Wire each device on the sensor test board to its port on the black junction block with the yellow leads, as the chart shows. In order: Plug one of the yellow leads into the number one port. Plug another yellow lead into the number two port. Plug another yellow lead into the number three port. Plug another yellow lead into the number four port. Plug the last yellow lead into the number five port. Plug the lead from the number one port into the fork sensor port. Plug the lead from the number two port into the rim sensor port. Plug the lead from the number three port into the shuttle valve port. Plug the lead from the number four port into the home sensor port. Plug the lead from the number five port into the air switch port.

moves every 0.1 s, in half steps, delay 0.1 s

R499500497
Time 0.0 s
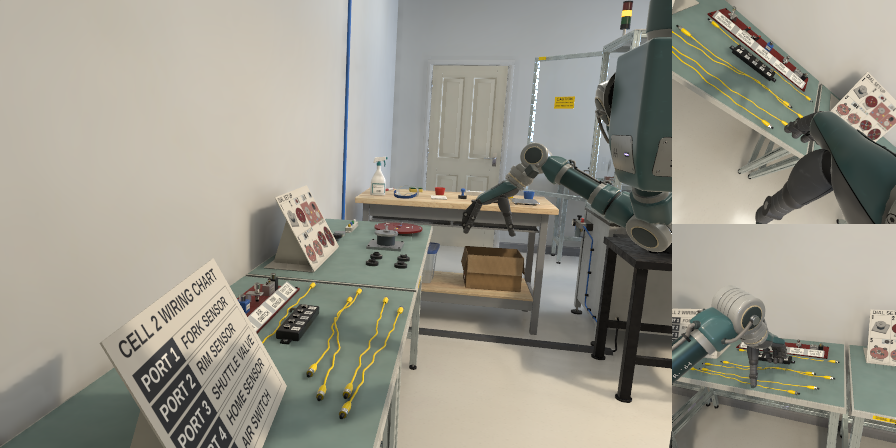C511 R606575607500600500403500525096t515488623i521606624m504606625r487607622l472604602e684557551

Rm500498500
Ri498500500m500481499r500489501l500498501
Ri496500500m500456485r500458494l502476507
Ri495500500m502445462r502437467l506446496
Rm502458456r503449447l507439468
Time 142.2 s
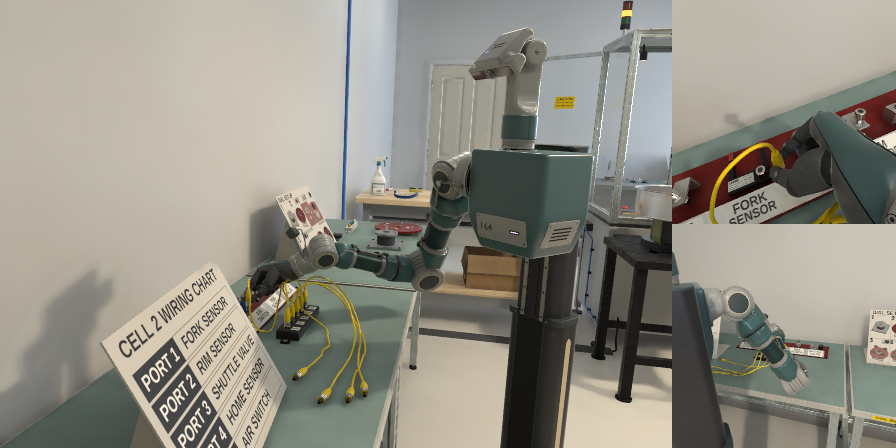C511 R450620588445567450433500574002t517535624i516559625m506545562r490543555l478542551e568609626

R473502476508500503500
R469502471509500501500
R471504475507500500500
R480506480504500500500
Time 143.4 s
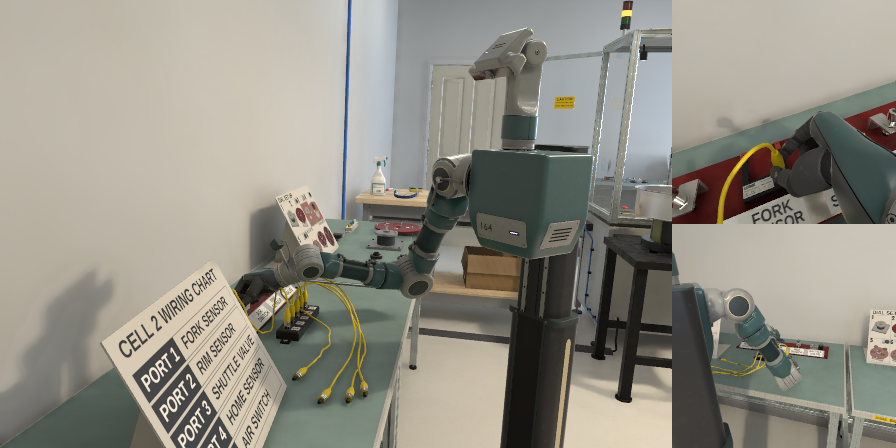C511 R441625581444569454432495574002t516535624i516559625m506545562r490543555l478542551e559611618

Rt502524491i505476490
Rt502528488i505472487
Rt502531486i505469484
R503504499t503534483i507466481
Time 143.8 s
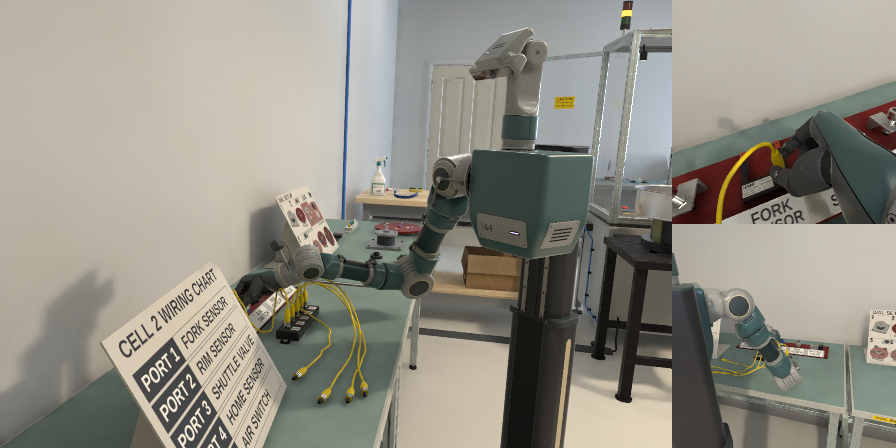C511 R441625581444569454432495574001t516535624i516559626m506545562r490543555l478542551e559611618

Rt504537481i508463479
R503508499
R503512499
R504516498t503536481
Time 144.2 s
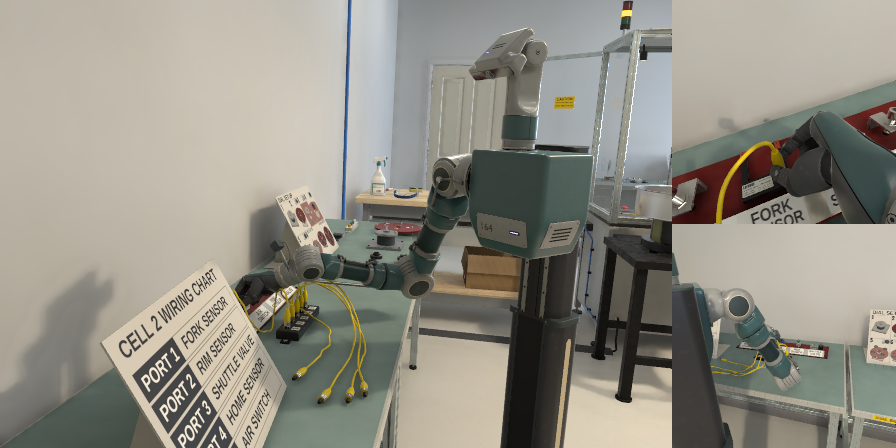C511 R441625581444569454432495574001t517536624i516559625m506545562r490543555l478542551e560611618

R504518498
R504520498
R504524498501500498500
R504528498
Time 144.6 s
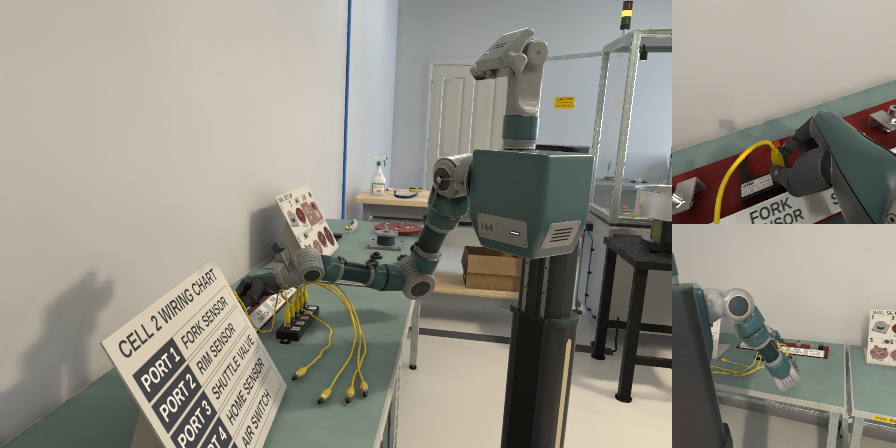C511 R441626581444568454432494573001t517536624i516559626m506545562r490543555l478542551e560612618

R505530496
hold
hold
R504512498
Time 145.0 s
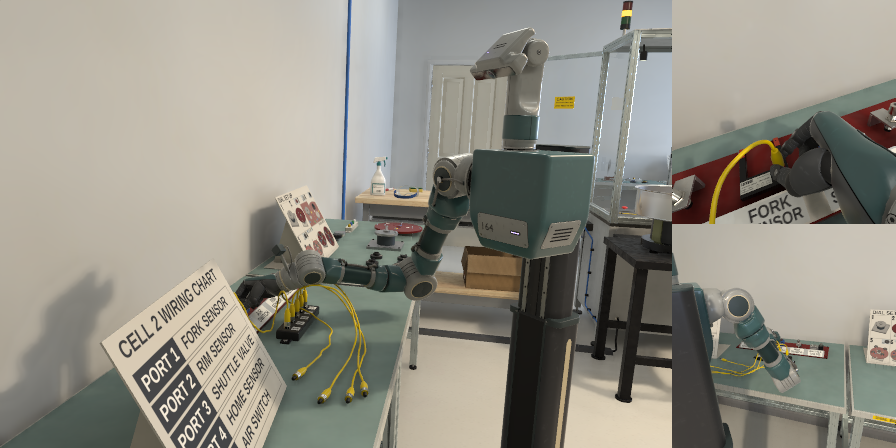C511 R441627581443568454432493573001t518537624i516559626m506545562r490543555l478542551e561612617

R503504499
R501504498t501535482i508462478
hold
hold
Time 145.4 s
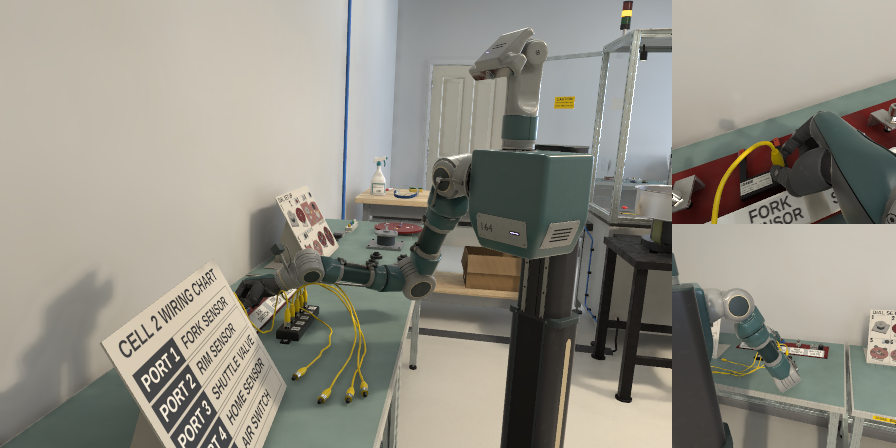C511 R441627581444569454432494573001t516536624i516559626m506545562r490543555l478542551e560612617

R504504498t501528487i506470485
R503502499t500510497i502489497
Rt500499500i500501500
Rt500499500i500501500
Rt500499500i500502500
R504500500t500498500i500502500
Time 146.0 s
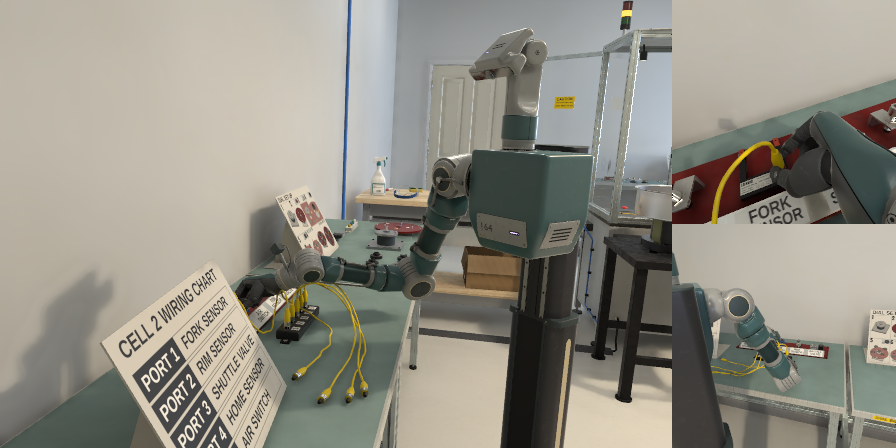C511 R441627581444569454432494573004t517534624i516561626m506545562r490543555l478542551e560612617

R513488506t499494499i499505499m500500502r500499501l500499501
R522472514t499493499i499506499r500497503
R533454523500500500500t499495500i499504500m500499507r500499505l501498505e515482540
R540438530502498497500i500501500m500497506r500499504l501499504
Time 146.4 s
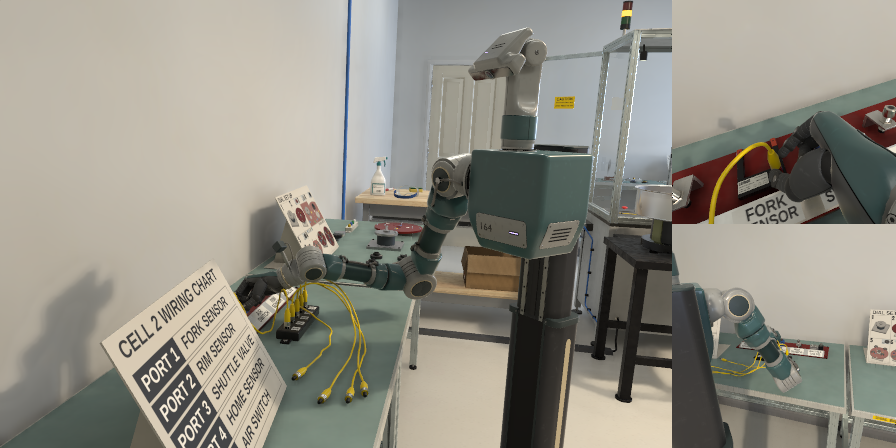C511 R443625582444569454432495574011t516529624i515565625m506545564r490542557l478541551e562611619

R542412531503494492500m500499507r500499507
R540392526506488487500m500500505r500499505l501498503
R537388505515470481500r500500504e455422583
R537398479522452476500m500500502r500500502l500499502e437404583
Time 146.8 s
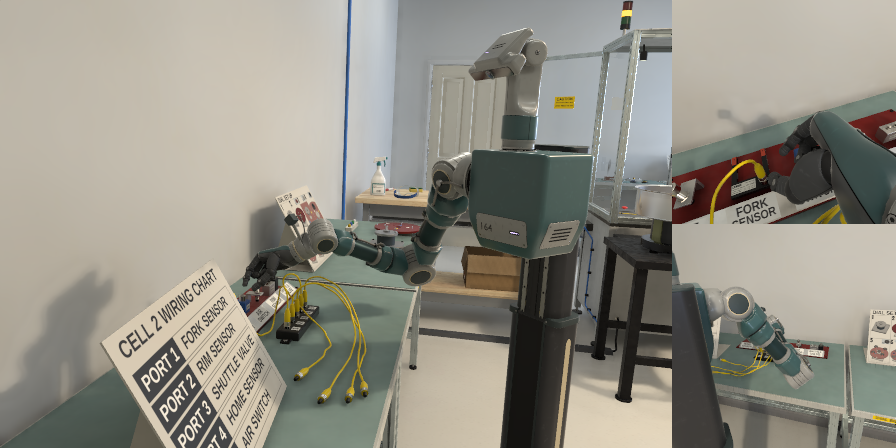C511 R452608589450573454430497571013t516527624i515567625m507543572r490540564l479539556e562604631

R536432452526438478500l500500501e438408567
R536468433530430483500m500500501
R535492423531426489500l500501501
R534498420529424495500
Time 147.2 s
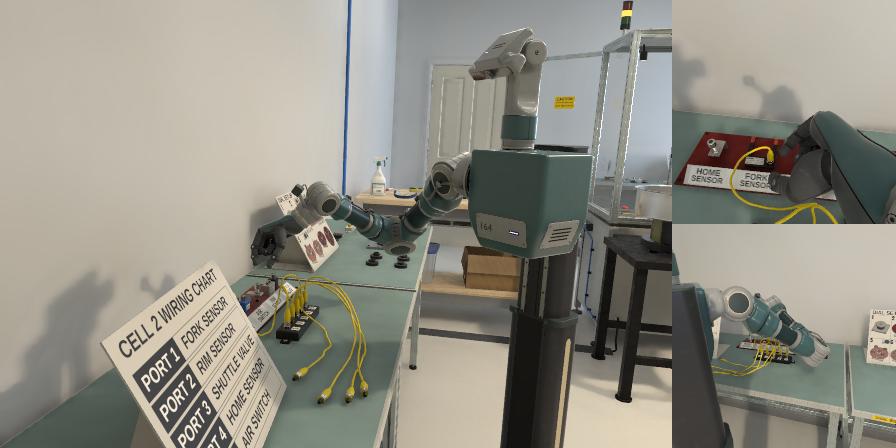C511 R460594581481587455407499537013t516527624i515567625m507543574r490540566l479538558e550586645

R537502419529424499500
R538502418531424503500l500500501
R539504416531424508500
R540504419527424513500
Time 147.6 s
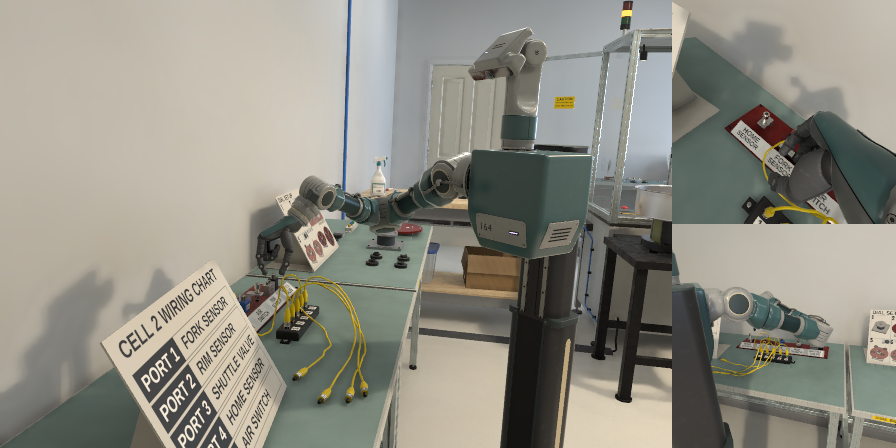C511 R468595565503596472402498483013t516527624i515567625m507543574r490540566l479539559e538571648

R542504420525424516500
R542504420523426519500
R543504418518426523500
R545506417517424525500
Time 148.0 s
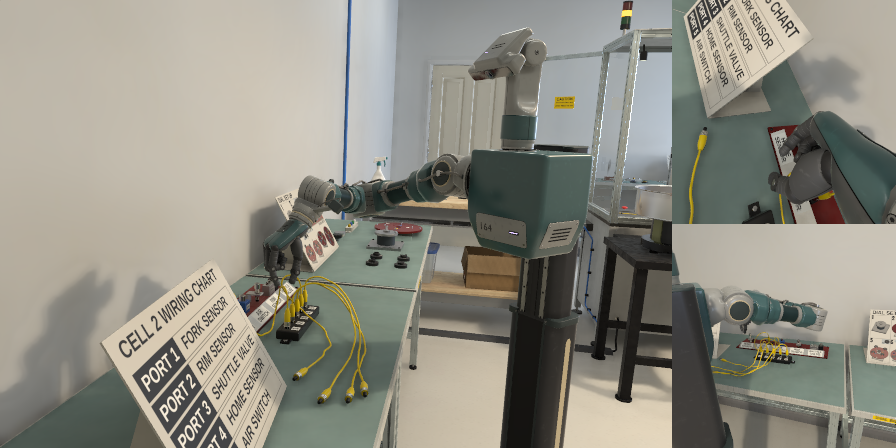C511 R476596549502600494425497434013t516527624i515567625m507543574r490540566l479539560e526563643

R546506420513424527500
R545506422510426530500
R546506425504426531500
R547508426501426532500
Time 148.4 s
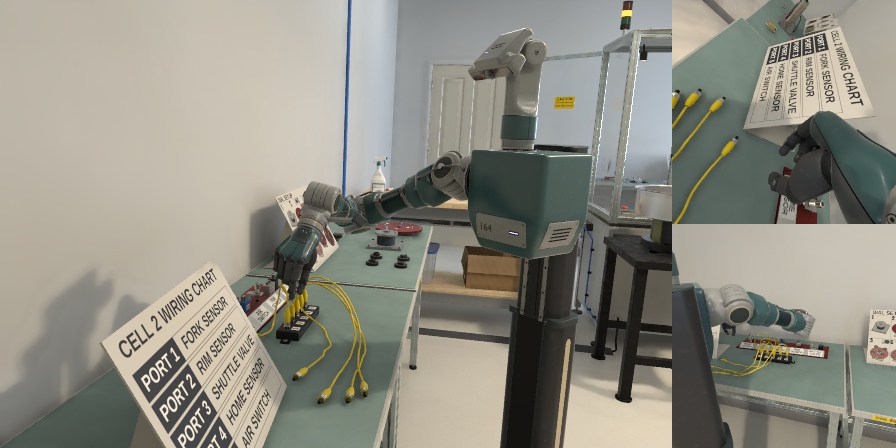C511 R485598532483598501472496404013t516527624i515567625m507543574r490540566l479539560e519572632

R545516429497426531500
R542526430492426531500
R540540433488426530500
R538554437485426528500
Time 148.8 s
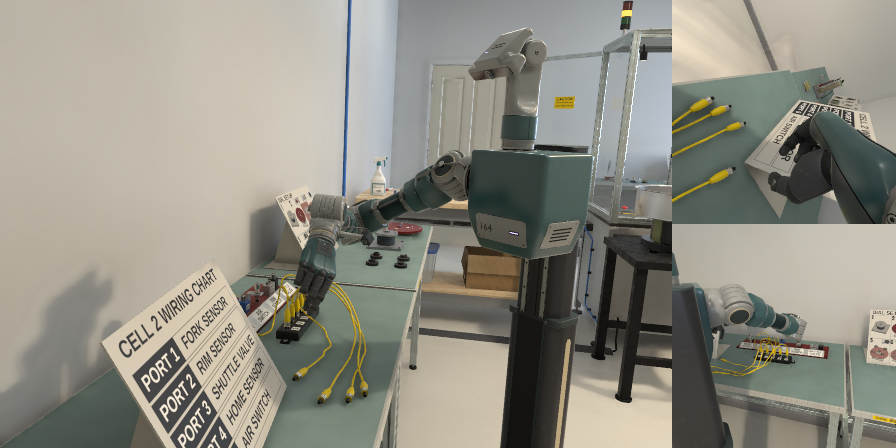C511 R493601517464592485527495404013t516527624i515567625m507543574r490540566l479539560e516578624

R535570442481426526500
R532580447478426524500
R525588457477432518500
R517586470477438514500
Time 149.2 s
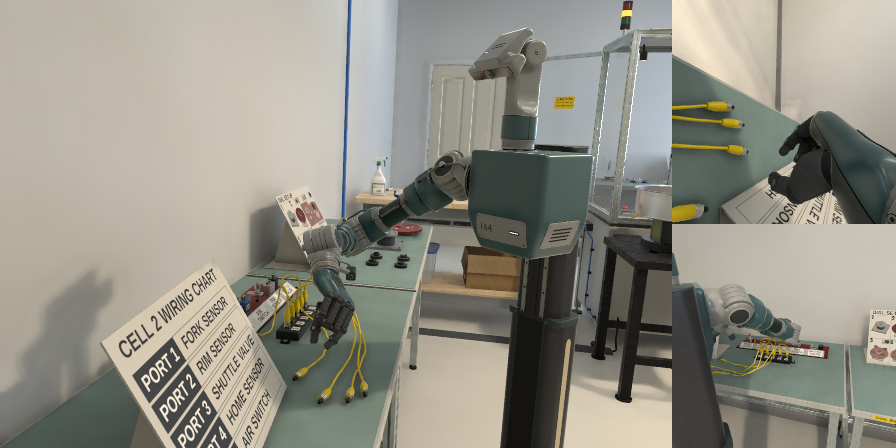C511 R500615503464581454573494432013t516527624i515567625m507543574r490540566l479539560e518585618

R508572484481452511500
R503552495486468508500
R503528499492484505500
hold
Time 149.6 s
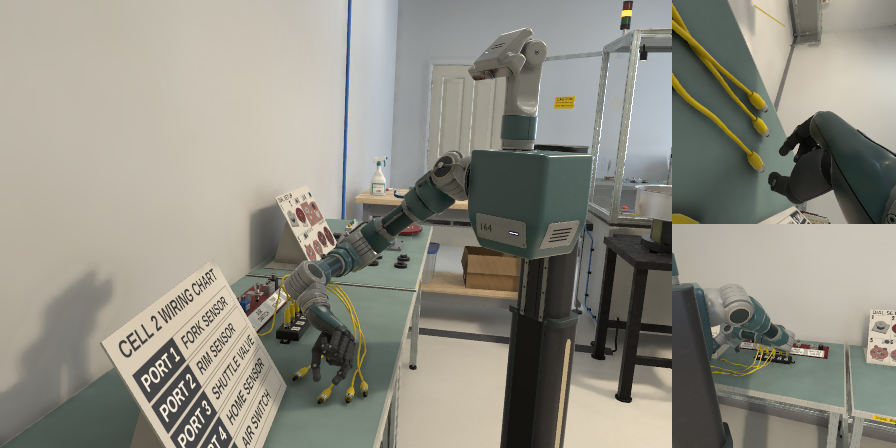C511 R503630498479571433593493463013t516527624i515567625m507543574r490540566l479539560e521592611

R503500499500498500500
hold
hold
hold
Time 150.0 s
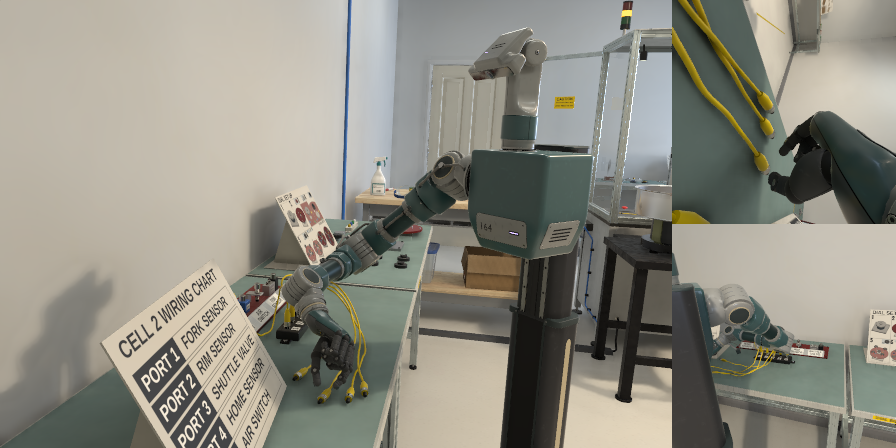C511 R503631498481570431594493466013t516527624i515567625m507543574r490540566l479539560e521593611

hold
R500500500
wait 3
R503500499
R502502501
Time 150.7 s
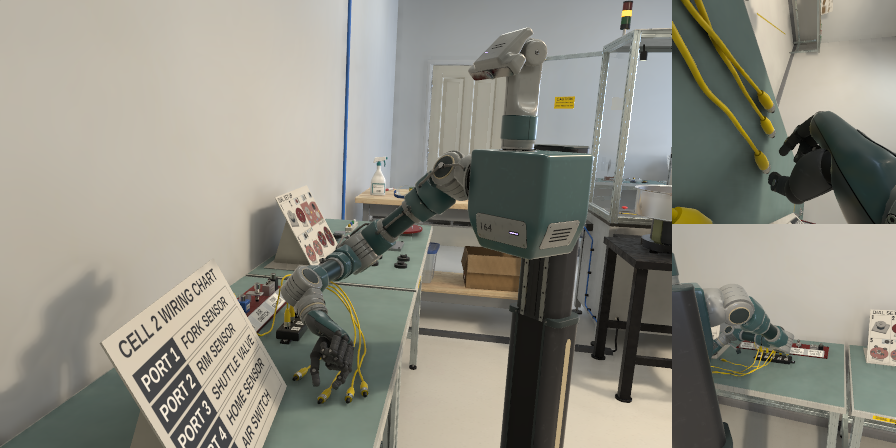C511 R503631498480570432594493466013t516527624i515567625m507543574r490540566l479539560e521593611

R500504500
R500508500500498500500
R500510500
R500510500
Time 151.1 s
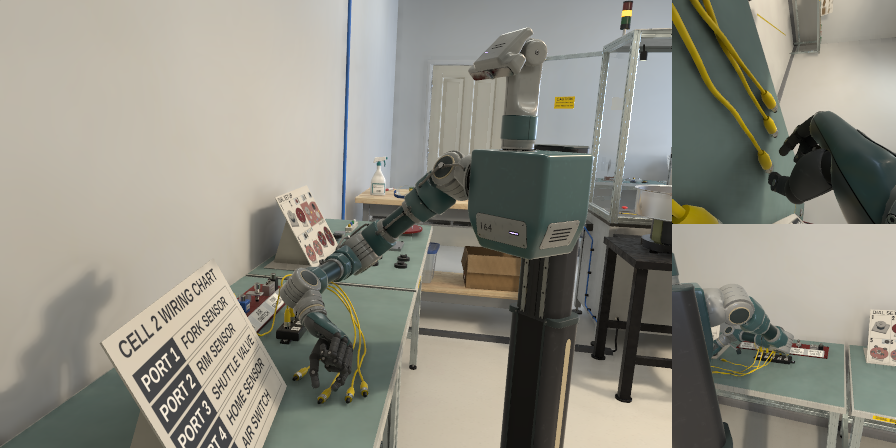C511 R502632498481570431594493466013t516527624i515567625m507543574r490540566l479539560e521593610

R503510499
R503512499
R503512499
R503510499
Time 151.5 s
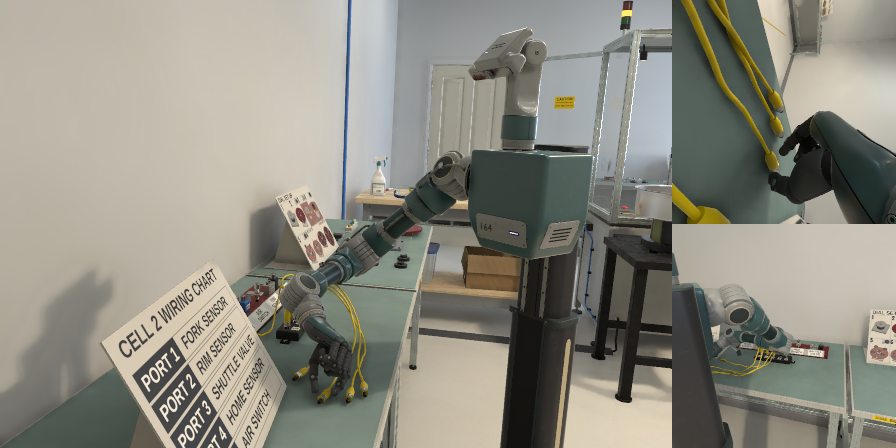C511 R502635498481570431594493467013t516527624i515567625m507543574r490540566l479539560e522594610

R503510499
R503510499
R503508499
R503498499
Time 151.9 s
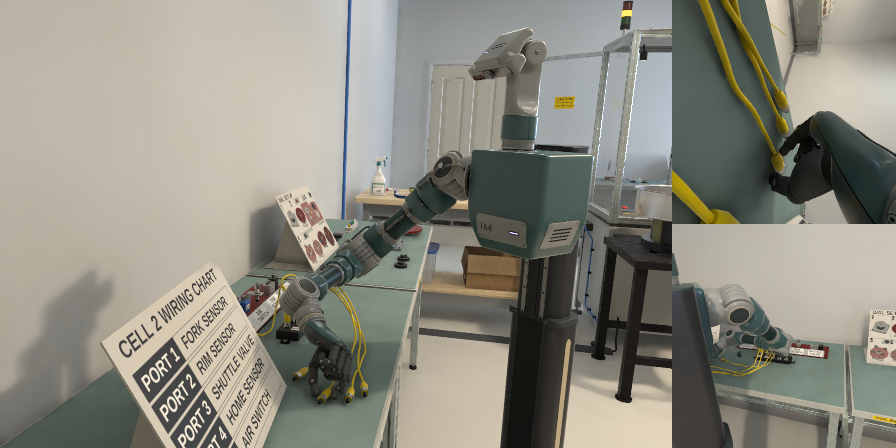C511 R502637498481570431594493467013t514527624i515567625m507543574r490540566l479539560e522595609

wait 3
Rt500501500
hold
Rt500503500i500497500
Rt500504500i500496500
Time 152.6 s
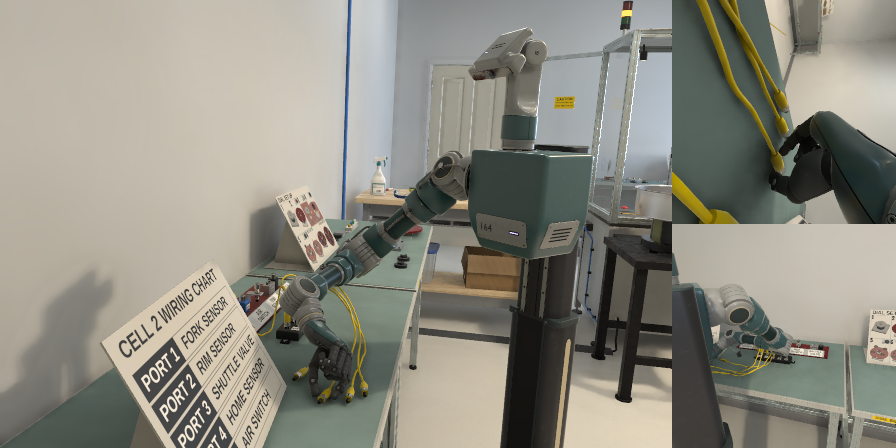C511 R502637498481570431594493467012t515528624i515567625m507543574r490540566l479539560e522595609

R503498499t500504500i500496500
Rt500504500i500495500
Rt500503500i500495500
Rt500503500i501495500
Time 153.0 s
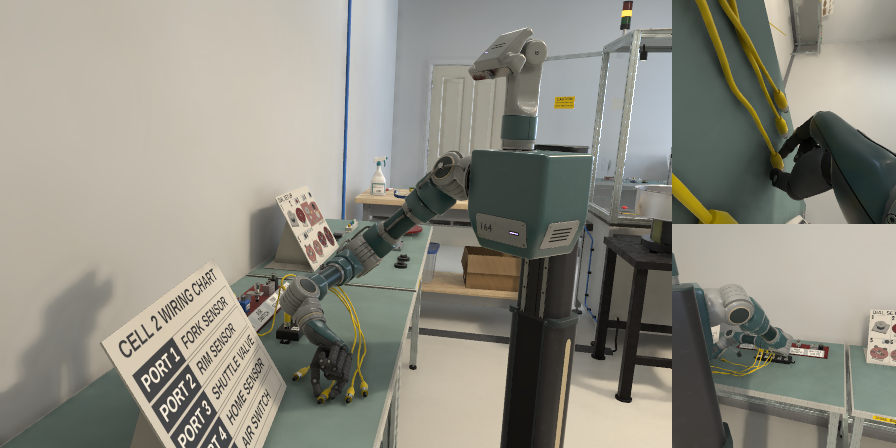C511 R502637498481570431594493467005t515532624i515561625m507543574r490540566l479539560e522595609

Rt500504500
Rt501509498i502490497l500500499
Rt502520492i504479491m500500497r500500497l501501498
Rt504531485i506468483l501500497
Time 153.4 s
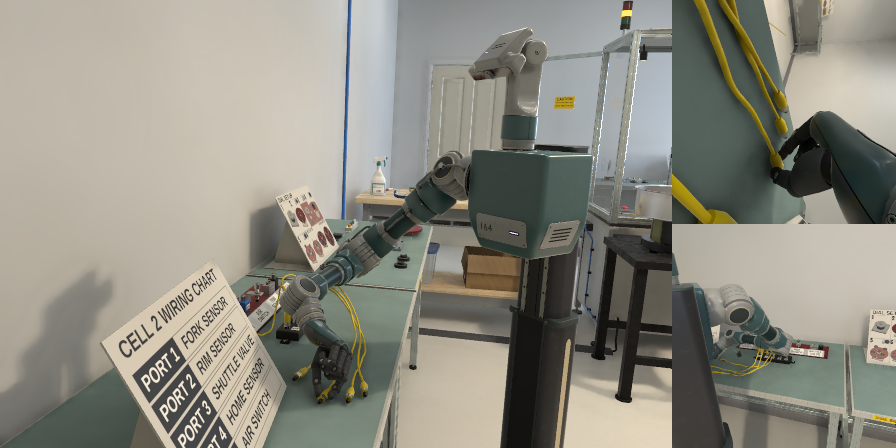C511 R502637498481570431594493467002t515534624i516559626m507543574r490540566l478539559e522595609

Rt504532484i505467481m500500497r500500497l501501497
Rt506533483i504465479m500500497r500500497
Rt508532483m500500497l500500498
Rm500500497r500500497l500500498
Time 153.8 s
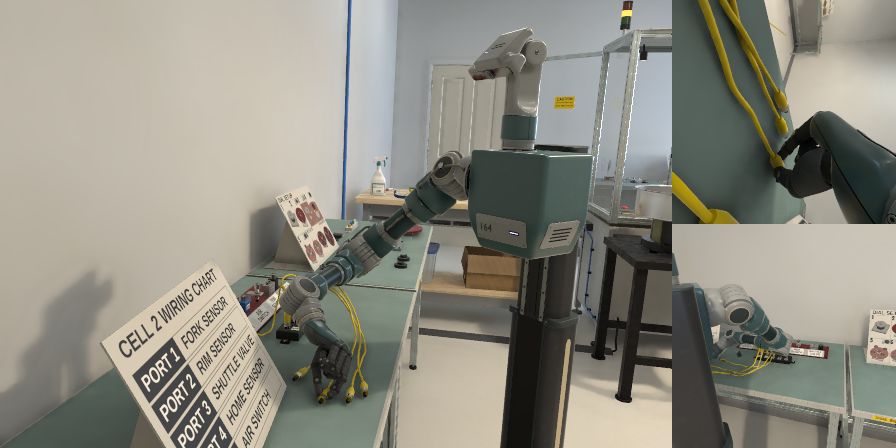C511 R502637498481570431594493467000t512537623i516558625m507543570r491540562l479540556e522595609

Rt509532483m500500497l500500498
Ri507466480m500500497r499500497l500501498
hold
Rm500500497r500501498l500501498
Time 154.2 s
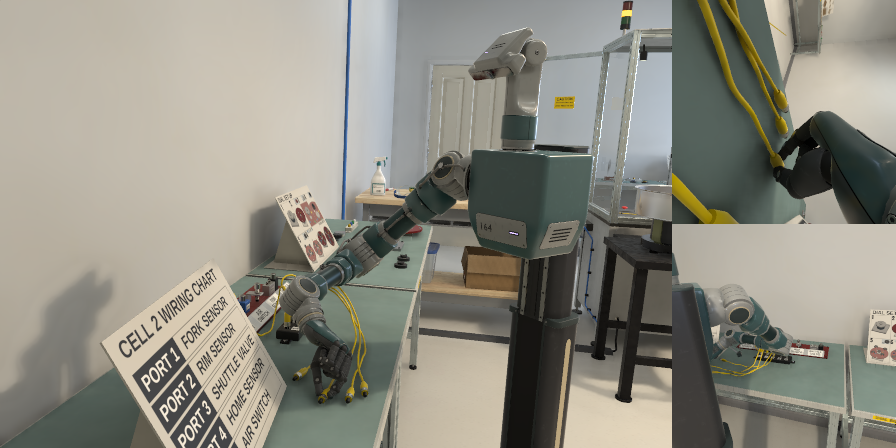C511 R502637498481570431594493467000t513537623i516558625m507544566r490540558l479540553e522595609

R503498499
R503494499
R503488499t509533483m500501499r499501499l500501499
R503480502
R506474506
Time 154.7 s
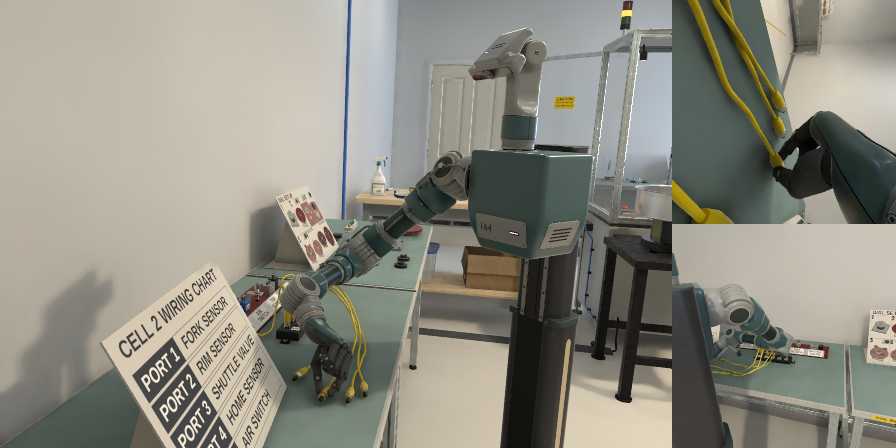C511 R502635498481570431594493467000t513537623i516558625m507544563r490541557l478541551e522595609

R506470509t509533483r500502499
R506470509
R504482505
hold
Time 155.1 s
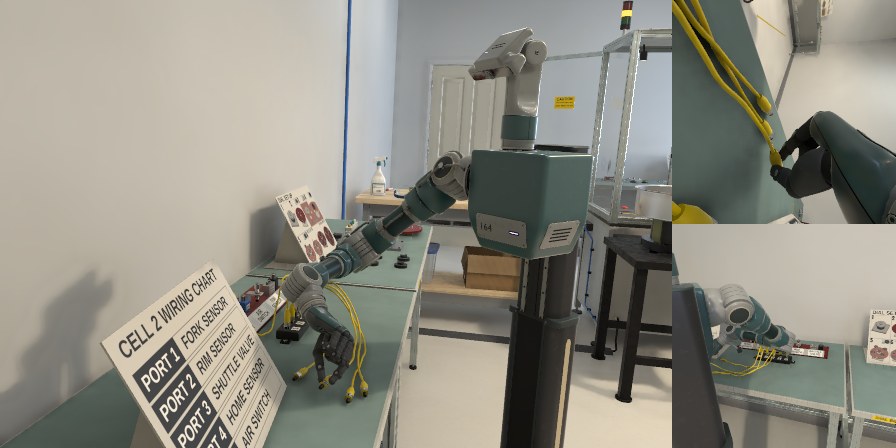C511 R503629500481570431594493467000t518536623i516558625m507545563r490543556l478542551e521592612

hold
Rt502533483i507467481
hold
Rt497528486i506472485m500501499
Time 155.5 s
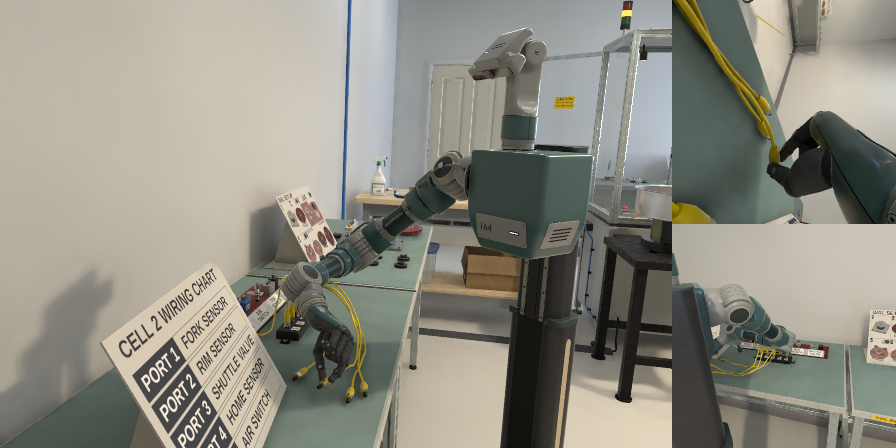C511 R503629500481570431594493467000t522536623i516557625m507545563r490543556l478542551e521592612

R500500500501496503500t495520492i504479491m500501498r500501498l500501499
R490506501499490509500t494513495i502486494r500501499
R485514502496484514500t496512496i502488495
R487524501497486512500t495494503i499508503m500499503r500499503l501498502
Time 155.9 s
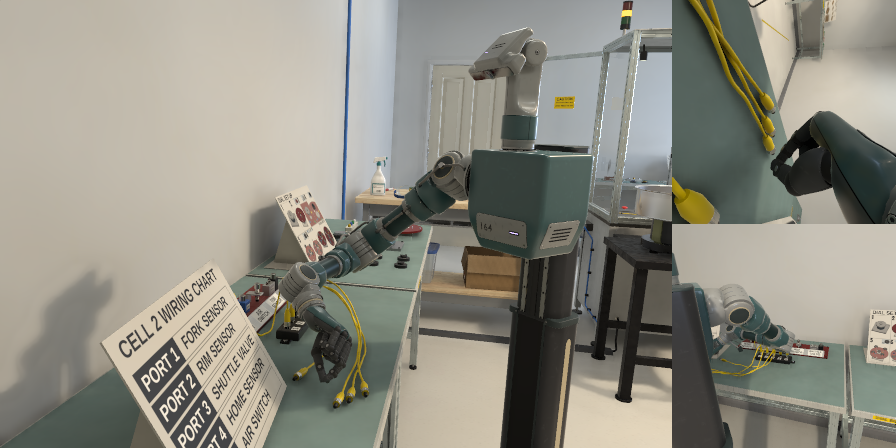C511 R501630500482569430596496471000t520542622i517551623m507546561r490544555l478543550e521592612

R494522501498492506500t495498503i499503503m499498513r500496511l501496510
R500512500t496499502i500501502
R503502499t499503500i501496500
Rt500507498i501492498r500500502l500500501
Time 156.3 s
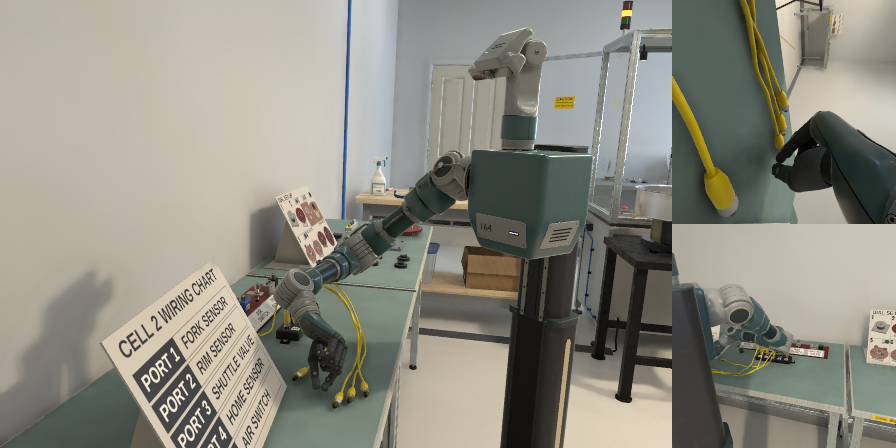C511 R500634500483567428597500476000t515540625i516554626m506543573r490540565l479539559e521593610

R508492495503500499500t502521491i504479490m500500498r500501498l500501498
R516480486509500494500t503527487i505473486m500500497r500500497l501500497
R527476477512498489500t502519493i503482492m500500497r500500497l501501497
R533486471516498486500t502509497i502492497m500500497r500500497l501501497
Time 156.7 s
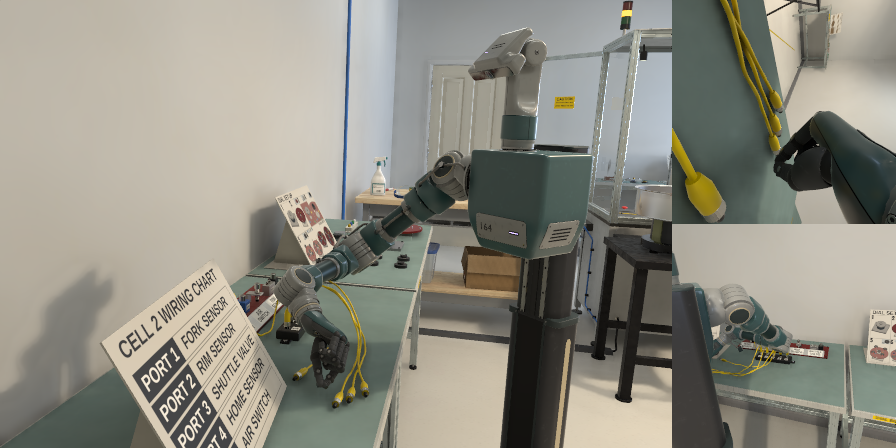C511 R502632499485571431597498476000t514542624i517551625m506544572r490540563l479539557e520593609

R529496476515498488500t501501499i500499499m500500497r500500497
Ri499498499m500500497r500500497l500500498
R507498497m500500497r500501498l500500498
Ri500498499
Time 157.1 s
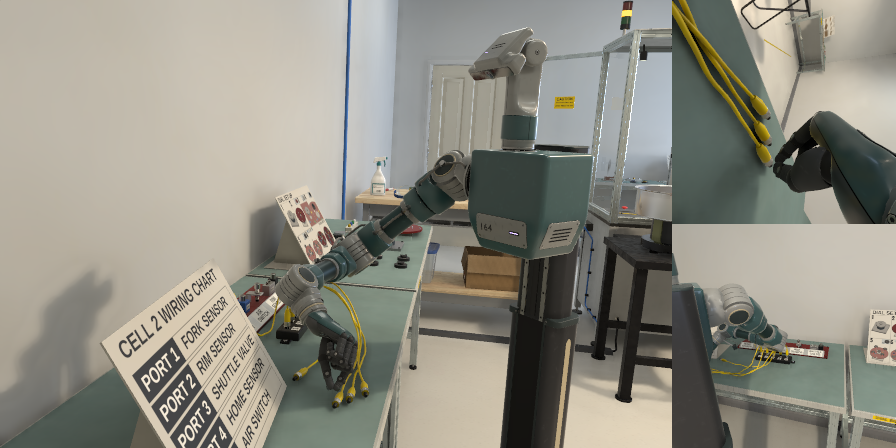C511 R506631495490576436597493477000t515541624i517553625m506544568r490540560l479540554e517593603

Rm500500499l500501500
Rt500501499m500500501r500501501l500500501
R504502498503500499500t500496500i499503501m500500502r500500502
R507502497508500498500t500490501i499510501m500501504r500498503l500500503
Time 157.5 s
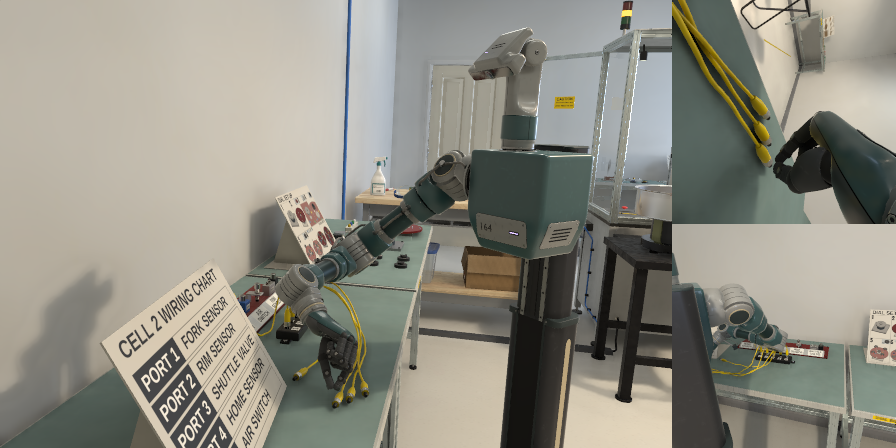C511 R506631495490576436597493477000t514541623i517553625m506544567r490541560l478541554e517593603

R511504498511500498500t500489501i499512501m500501504r500498504l500499505
R511506498511500498500i499509500m500501503
R508510498508498498500m500500502r500500502
R504510498t500499500m500500502r500500502
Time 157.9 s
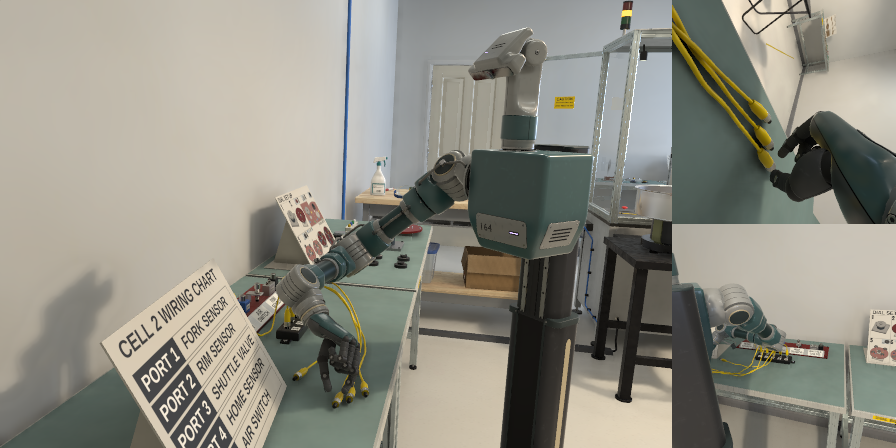C511 R508632495492581442597493477010t514530624i516564626m506545572r490539564l478539559e516592601

R500510500
R494508501m500499501r500501501
R492506502t501501500m500499501
R492504502
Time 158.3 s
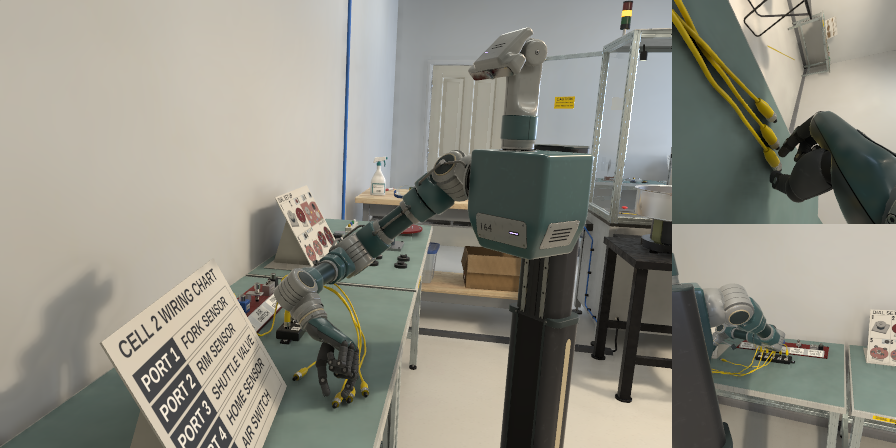C511 R507634495493582443597493478010t514529624i516565626m506544574r490540566l478539559e516593600

R497508501
R500510500
R502510501i500499500
R500510500i500498500
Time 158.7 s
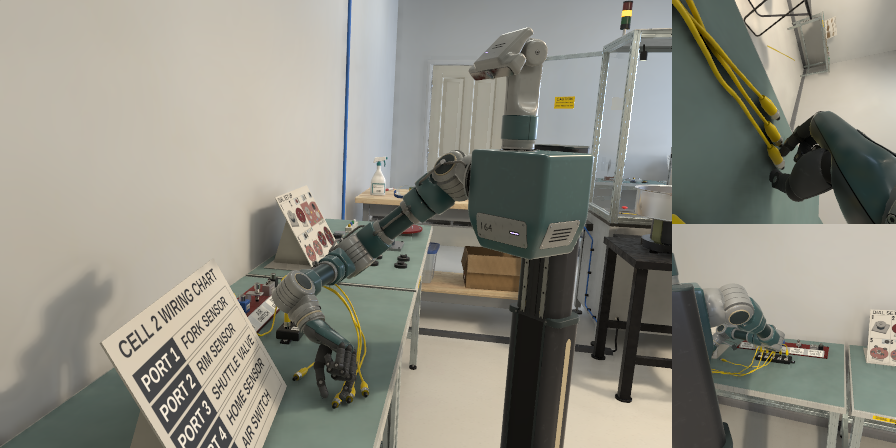C511 R506635495493581442597493478010t515530624i515566626m506544574r490540566l478539559e516593599

R500508500i500497500
hold
Ri500499500
Ri500501500
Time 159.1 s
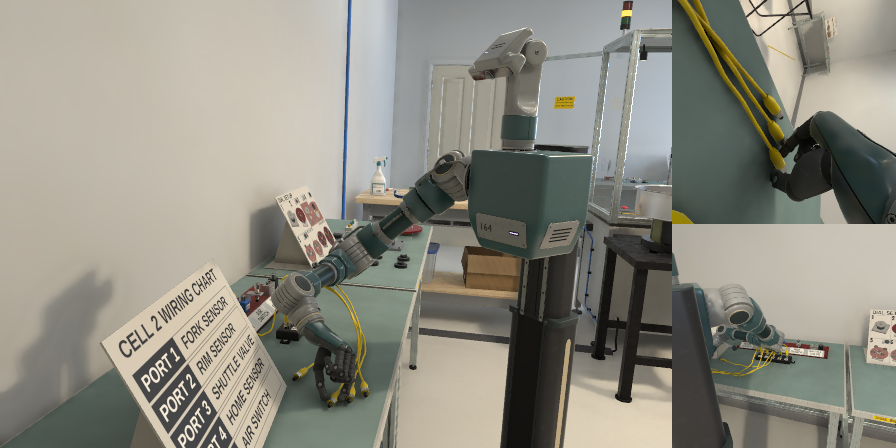C511 R506637495493582443597493478008t515531624i515564626m506544574r490540566l478539559e517593599

hold
hold
hold
Rt500502500i500497500
